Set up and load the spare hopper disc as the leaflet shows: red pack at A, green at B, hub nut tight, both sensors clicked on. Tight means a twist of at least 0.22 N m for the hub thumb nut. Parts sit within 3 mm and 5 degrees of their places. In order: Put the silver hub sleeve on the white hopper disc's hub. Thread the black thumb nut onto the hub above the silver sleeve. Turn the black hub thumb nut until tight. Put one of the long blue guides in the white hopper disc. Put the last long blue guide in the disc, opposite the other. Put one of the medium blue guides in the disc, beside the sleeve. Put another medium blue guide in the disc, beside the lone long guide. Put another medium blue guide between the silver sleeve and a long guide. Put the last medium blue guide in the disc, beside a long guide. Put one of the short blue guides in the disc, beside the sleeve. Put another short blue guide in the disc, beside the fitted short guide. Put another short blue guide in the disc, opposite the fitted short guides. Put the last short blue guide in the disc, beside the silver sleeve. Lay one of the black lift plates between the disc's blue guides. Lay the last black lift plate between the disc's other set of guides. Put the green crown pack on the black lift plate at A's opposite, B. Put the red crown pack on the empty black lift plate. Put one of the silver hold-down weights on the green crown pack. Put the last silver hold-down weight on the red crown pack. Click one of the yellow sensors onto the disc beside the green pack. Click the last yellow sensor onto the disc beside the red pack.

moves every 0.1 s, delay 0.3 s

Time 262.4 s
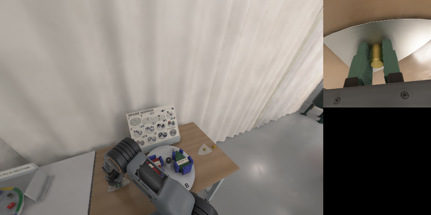C533 R424709337500600500599500484017e465590311

R515458505500485500500
R522462506499483500500
R527467507499482500500
R531472508500482500500
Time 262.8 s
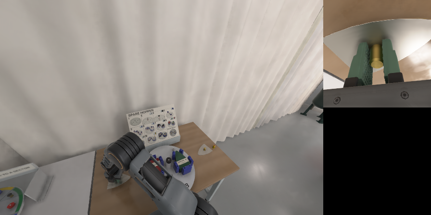C533 R426696338500600500600500494017e470579308

R534477509500482500500
R537481510500482499500
R540486511500482499500
R541489510500481500500
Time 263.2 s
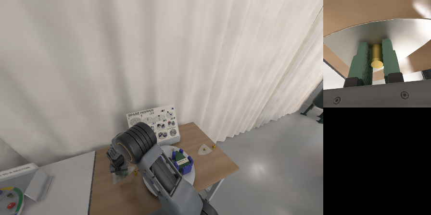C533 R437681341499600499598501521017e481566307

R542491510500481500500
R542493510501482499500
R541496511501482499500
R541497513500482500500
